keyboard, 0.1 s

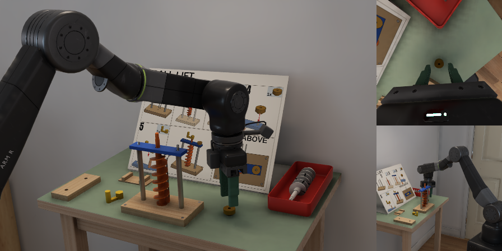R 66 486 983, 0 100 0, 25 0 -97, 44. Camera 531, -2 31 95, 100 5 0

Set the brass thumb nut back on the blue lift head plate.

> f6 s1
